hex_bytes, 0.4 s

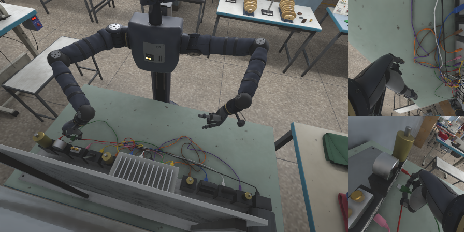R -485 817 401, -6 97 -25, -98 -1 20, 5, tips 19 32 107, 19 59 108, 7 45 62, -10 43 56, -22 41 51. L 185 708 459, -94 34 3, -34 -94 1, 71, tips 15 12 123, 15 -105 124, 7 -43 74, -10 -40 66, -22 -39 60. Base. Camera 862, 4 82 57, 100 -5 0

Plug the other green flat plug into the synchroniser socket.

8327FB81F7A48488ABFFF80080080080080080080080080080080080080080080080080080080080080043A800800800800800800800800800800800800800800800800800800
